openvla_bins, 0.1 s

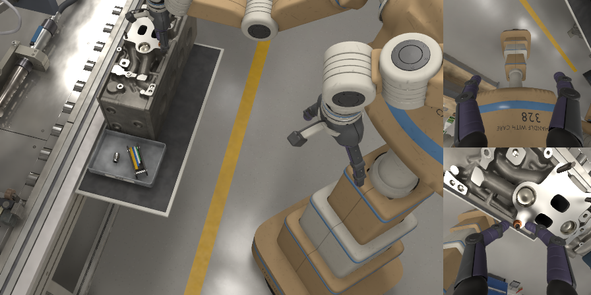R -171 -298 1293, -7 45 89, -30 -86 41, 27, tips 0 -22 146, 0 21 146. L 194 -2 797, 14 38 92, -50 -77 39, 126, tips 0 75 146, 0 -74 147. Camera 2117, 2 -47 -88

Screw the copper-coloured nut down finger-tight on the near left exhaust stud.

128 128 128 132 107 88 54 128 128 128 128 128 128 128 128 128 128 128 128 255 128 128 128 128 128 128
